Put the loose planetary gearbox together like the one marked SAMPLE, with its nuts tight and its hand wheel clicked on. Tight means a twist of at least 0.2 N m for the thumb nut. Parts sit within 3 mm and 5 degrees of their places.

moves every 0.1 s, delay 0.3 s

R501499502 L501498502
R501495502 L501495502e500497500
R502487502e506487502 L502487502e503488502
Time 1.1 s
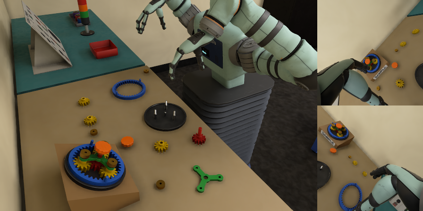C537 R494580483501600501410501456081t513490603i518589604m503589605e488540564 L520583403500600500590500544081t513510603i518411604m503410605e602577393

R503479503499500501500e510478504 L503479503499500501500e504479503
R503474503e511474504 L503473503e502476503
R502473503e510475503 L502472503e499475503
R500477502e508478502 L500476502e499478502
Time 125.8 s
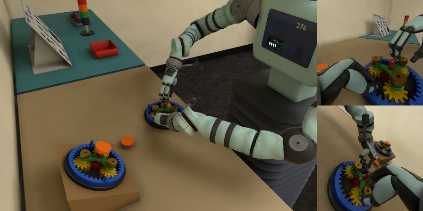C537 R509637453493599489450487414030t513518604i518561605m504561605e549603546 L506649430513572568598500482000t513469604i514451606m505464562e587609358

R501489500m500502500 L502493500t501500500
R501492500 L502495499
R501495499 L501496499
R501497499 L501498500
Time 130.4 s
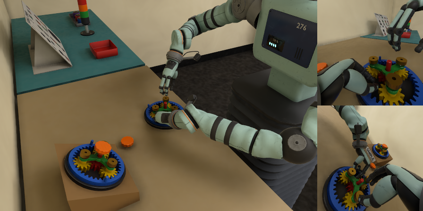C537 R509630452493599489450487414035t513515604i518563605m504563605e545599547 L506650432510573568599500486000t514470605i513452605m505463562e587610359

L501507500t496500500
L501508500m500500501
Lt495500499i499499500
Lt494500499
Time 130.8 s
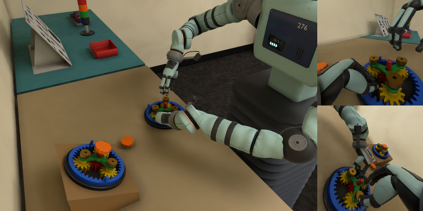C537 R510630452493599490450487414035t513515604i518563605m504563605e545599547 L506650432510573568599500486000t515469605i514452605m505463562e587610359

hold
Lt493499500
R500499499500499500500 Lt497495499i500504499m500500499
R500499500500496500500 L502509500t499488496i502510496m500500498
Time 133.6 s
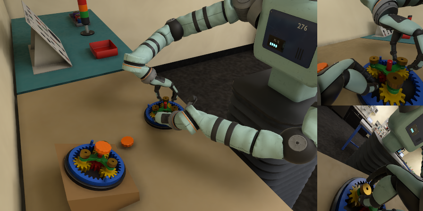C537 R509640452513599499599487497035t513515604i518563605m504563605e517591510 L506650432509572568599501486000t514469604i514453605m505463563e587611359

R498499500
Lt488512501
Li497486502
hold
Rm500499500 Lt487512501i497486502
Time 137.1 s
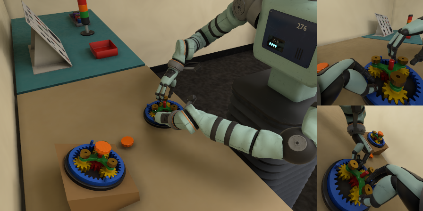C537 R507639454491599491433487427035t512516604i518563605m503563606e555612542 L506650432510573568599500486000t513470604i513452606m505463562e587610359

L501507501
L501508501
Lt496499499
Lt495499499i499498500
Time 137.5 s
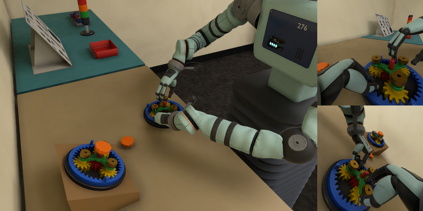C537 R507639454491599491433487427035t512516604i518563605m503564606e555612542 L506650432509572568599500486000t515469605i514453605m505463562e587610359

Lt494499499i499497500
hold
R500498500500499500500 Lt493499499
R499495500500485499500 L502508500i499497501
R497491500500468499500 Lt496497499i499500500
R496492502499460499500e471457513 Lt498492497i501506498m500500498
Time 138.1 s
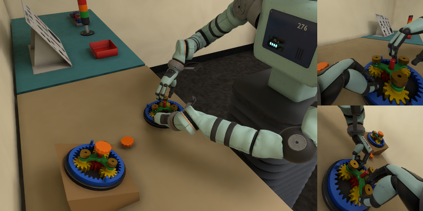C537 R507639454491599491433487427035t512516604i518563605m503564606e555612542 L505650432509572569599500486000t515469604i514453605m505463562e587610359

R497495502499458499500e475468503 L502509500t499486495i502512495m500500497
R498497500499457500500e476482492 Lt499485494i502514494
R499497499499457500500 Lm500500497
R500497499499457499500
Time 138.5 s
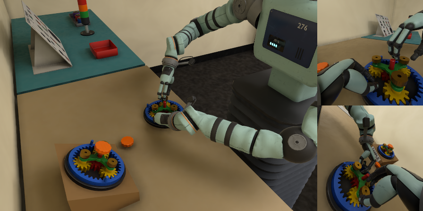C537 R507637454496599489467488406035t512516604i518563605m503564606e546599547 L505650432509572568599501486000t515467604i514454604m505463562e587610359

R500498499500457499500 Lt499491496i501509496
R500503498500457499500 Lt498493497i501507497m501500497
R500508498500457499500 Lt498494498i501505498
R501506499500457500500 L504508500t498495498i501504499
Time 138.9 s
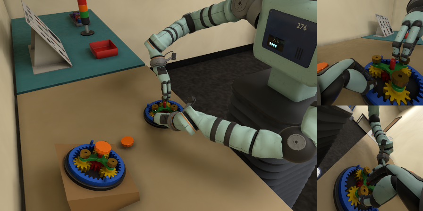C537 R507637454505599488537487408035t512516604i518563605m503564606e533594538 L505651432509573568599501486000t516462602i514458603m505462558e587610360

R501502499500457500500 Lt498495498i501503499m500500498
R500499498501457500500 Lt497496499i500502500m500500498
R500499498501458501500t500501501i500498500m500498500 Lt497497499i500501500m500500498
R500498499501471501500t500507501i500493500m500492500 Lt496498499i499500500
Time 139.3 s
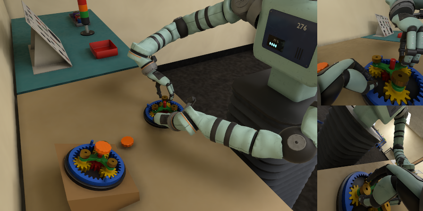C537 R507640454512599492585486450035t512516604i518563605m503564606e522593522 L505651432509573568599501486000t517465603i515458603m505462556e587610359

Rt500506500m500494500 Lt496499500i499498501
Rt501506499i500496499m501498499 Lt496500500i499497501m500501500
R501500500t501511497i500493498m501496498 L503508501m500501501
R501500500500507500500t501515496i500492498m500495498 Lt496502500i499496501m500501502
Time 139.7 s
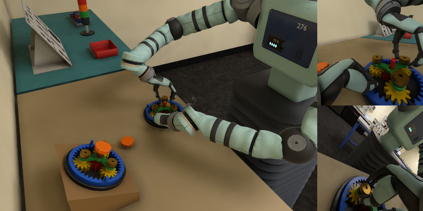C537 R507639454514599499599486497028t512519605i518559605m503559606e517590511 L505651432509572568599501486000t517465603i515458603m505462555e587610360

R501499500500518500500 Lm500501503
R501499501500532500500m500498500 Lt496500500i499498501
R502499501500545499500t503513497e523515539 Lt496497499i499500500m500500501
R502499501500551499500t504513497i499493498 Lt497494498i500503499m500499499
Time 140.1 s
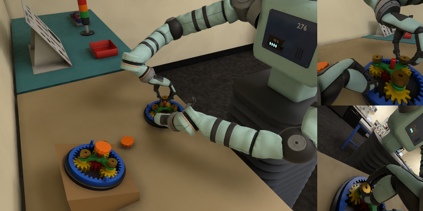C537 R507640454513599498598487489020t511522604i518555605m503554604e518591514 L505651432509572569599500486000t517465603i515458603m505463556e587610360

R502499501500552500500t505513497 Lm500500498
R501499501500553500500 Lt496495498i500502500m500500498
R502499500499553500500 Li500501500m500500498
R502499500499551501500e533501533 Lm500500498
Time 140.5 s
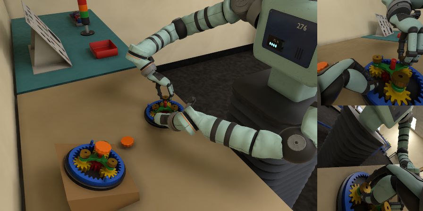C537 R507640454511599492577487437019t510523604i518555605m504553604e526595527 L505651432509572568599500486000t517466603i515458603m505463557e587610359

R503499500499547501500 Lt496495499i499499501m500500498
R503500499499544500500e525509515 Lt496496499
R503500498499541500500 Lt496497499
R503499497499543501500t502512497i500493499m500498500e529538492 L503509500t496499499i500497501
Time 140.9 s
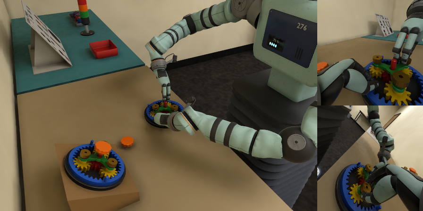C537 R507640455501599488509488401019t511523604i518555605m504553604e540596544 L505651432509572568599501486000t517466604i515459603m505463555e587610360

R502498497500546501500t502509498i500495499 Lt496500500m500500501
R501498497499541501500t502504499i500498499m500499500 Lt496501500i499495502m500500503
R501497497499529501500t502499500i500501500m500501500
R500494498500500501500t502498500i500503500m500502500 Lt496499500m500500503
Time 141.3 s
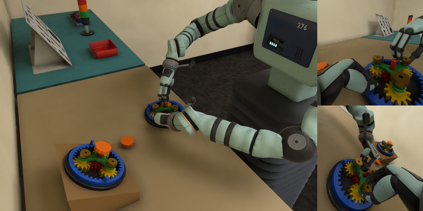C537 R507640455494599490447488416016t510525604i518553604m504554604e551604546 L505651432509572569599501486000t517466604i515459603m505463554e587610360

R500490498500469500500t503498500i500503500m500503500e478464524 Lt496501500
R499491499500456500500t502499500i500503500m500503500e470450527
R497495501500456500500t501498500i500505500m500505500e471452518 Li499495502m500500502
R497497501499458499500t501496500i500505500m500506500e473462507 Lt496502501
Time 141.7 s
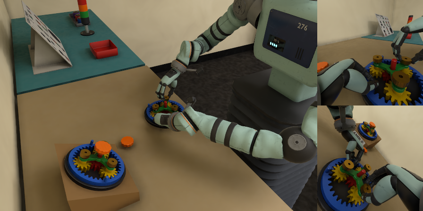C537 R508639454490599492422487439020t510522604i518555605m503555605e556615540 L505651432509572569599501486000t518466603i515459603m505463557e587610360

R497497500499460499500t501495500i500505500 Lt495502501m500500502
R497498500499457500500e477491485 Lm500500502
R497498500499452499500 Li498494502m500500503
R498502499499450499500
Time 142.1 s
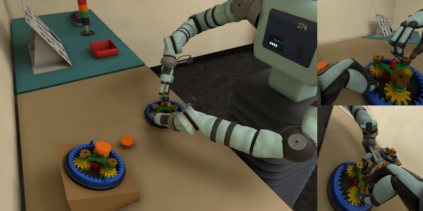C537 R508637454497599488476488404028t512519604i518560605m503560605e544596548 L505651432509572569599501486000t517467604i515458603m505463558e587610360

R499508498499449499500t500502500m500499500
R499507497500448499500t500508500i500494500m500494500
R498502497500448500500i500492501m500492501 Li499494502
R499499498500448500500t500504499i499498500m500499500
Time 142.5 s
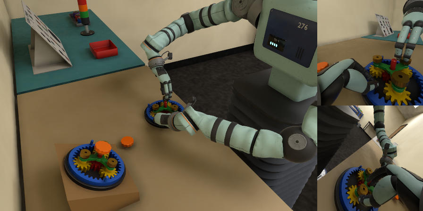C537 R507638454505599488543487411035t513516604i518563605m503563605e533594538 L506651432509572568599501486000t517467604i515458603m505464559e587610360

R500498499501450501500t500508498i499496499m500498499
R499498499501474501500t501512497i499493498m500498499 L502508500
R499499500501504500500m500497499
R501499501501528500500i500491498m500497499
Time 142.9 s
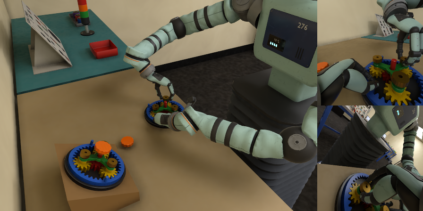C537 R507640454514599495596486476024t513522604i518558605m503557605e518591514 L505651432509572569599501486000t517467604i515458603m505464559e587610360

R501499502501544500500t501510498i500491498
R501499502500551500500i500491498m500498500
R502499501500552500500t503511497e533511547
R502499500499552500500
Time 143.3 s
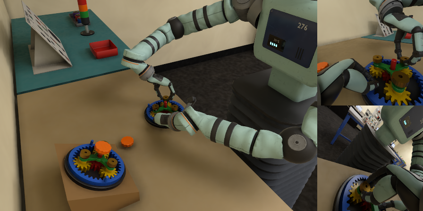C537 R507639454512599495592487462019t512524604i518557605m503554604e522592522 L505651432509572568599501486000t517467604i515458603m505464559e587610360

R502500500499552500500
R502499500499550500500
R502499499499548500500e526499525
R503500498499544500500t505512497e524509515
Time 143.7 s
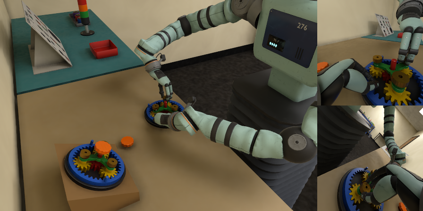C537 R507639454505599489537488408018t511524604i518556605m503553604e536595541 L505651432509572568599501486000t517467604i515458603m505464559e587610359

R503500497499541500500
R503500496500543500500e528539492
R502500496500546501500t505511498i499494499e532553478
R501499496499541501500t503505499i500498500
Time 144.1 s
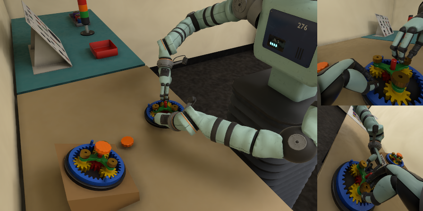C537 R507640455496599488469488406018t510524604i518556605m503554604e546598548 L506651432509572568599501486000t517467604i515458603m505464559e587610359

R501499496499530501500t501500500i500501500m500501500
R500500497500517500500t501499500i500502500
Rt502499500i500502500m500502500
Rt502499500i500503500m500503500 L502509501
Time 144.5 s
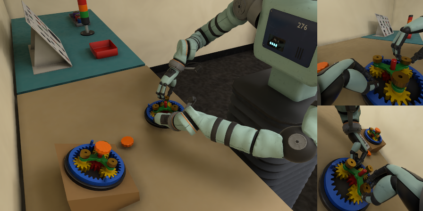C537 R508639455490599492420487441020t509523604i518556605m503554604e557616539 L506651432509573568599501486000t517467604i515458603m505464560e587610359

Rt502497500i500505500m500505500
Rt503495500m500506500
Rt503495500i500503500m500505501
Rt502497500
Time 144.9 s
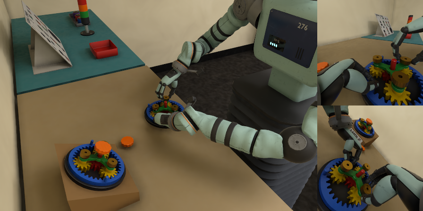C537 R508639454489599493415487449025t509520604i518559605m503557604e558618537 L506651432509572568599501486000t517467604i515458603m505464560e587610360

R499500499t501499500i500501500
Rm500501500
hold
hold
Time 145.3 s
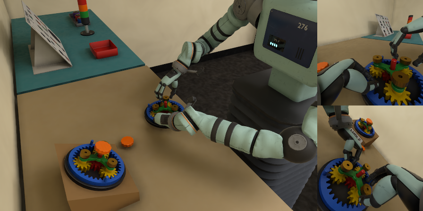C537 R507640454489599493415487449035t512515604i518563605m503562605e558618537 L506651432509572568599501486000t517467604i515458603m505464560e587610360

hold
R499498501
hold
R500497500 L502508501m500500502
R500494500 L502503501t495503500
R499490500 L502497502t495504500i498493502
R499487500 L502492502i499493502m500500502
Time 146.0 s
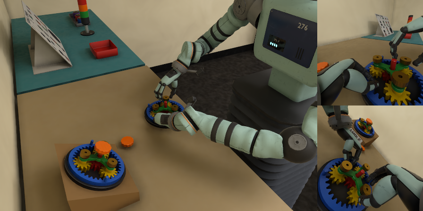C537 R507639454489599493415487449035t512515604i518563605m503563605e558618537 L506651432509572568599501486000t517467604i515458603m505464560e587610360

R501485499 L502489500t498504501i499495501
R502485499 L502488499
R502486499 L502489499t500501500
R502490499 L502492500
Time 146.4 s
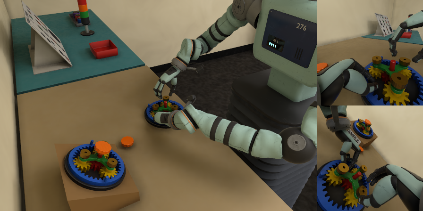C537 R507635455489599493415487449035t513515604i518563605m503563605e555617537 L506649432510573568599499486000t513470604i513451605m505464562e586610358

R501494499 L501495500
R500496500
hold
L502499500
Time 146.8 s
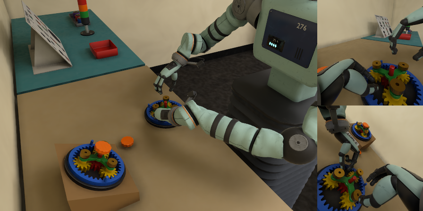C537 R507631454489599493415487449035t513515604i518563605m503563605e553616536 L506646432510573568599500486002t513471604i513450606m505464562e586609357

R502499499
hold
hold
R502498499
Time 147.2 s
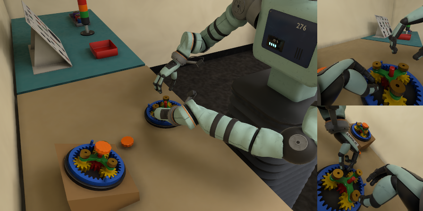C537 R507630454489599493415487449035t513515604i518563605m503563605e553616536 L506645432510573568599500486002t513471604i513450606m505464562e586608357

R503498499
hold
hold
L502498501t500499500i500502500
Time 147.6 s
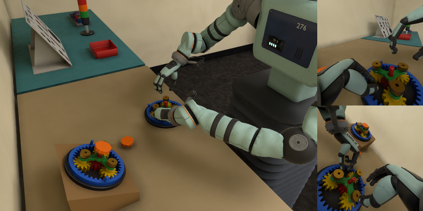C537 R507630454489599493415487449035t513515604i518563605m503563605e553616536 L506645432510573568599500486002t513471604i513450606m505464562e586608357

L502498503t500497499i500504499
L502498505t501490497i502511496m500500498
L502497504499499500500t500498500i500503499m499500500
L502497502t500494498i501506498m500500499
Lt501489495i502511495m500500497
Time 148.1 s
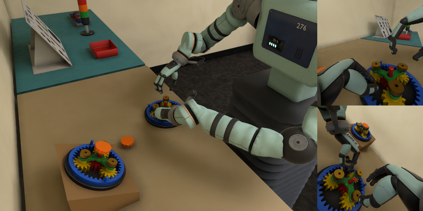C537 R507630454489599493415487449035t513515604i518563605m503563605e553616536 L506645433510573568599500486000t513470604i513453605m505464562e586609358

L502499500t499503501i499496501m500500501
Lt500504502
Li499495502m500500502
hold
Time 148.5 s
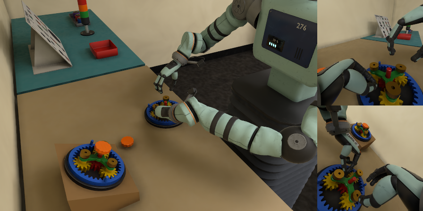C537 R507630454489599493415487449035t513515604i518563605m503563605e553616536 L506645434509573567599499487000t513465603i514457603m505464560e586609358

hold
L503500499
L504502499
L503503499
L501503499
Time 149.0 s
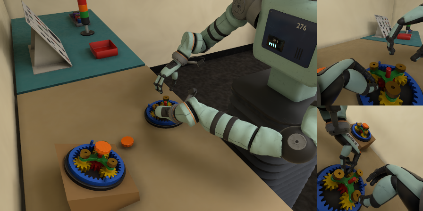C537 R507630454489599493415487449035t513515604i518563605m503563605e553616536 L506645434509573567599499487000t513469605i513452606m505464562e586609358

L501503500
L501504500
L501504500
L501504500
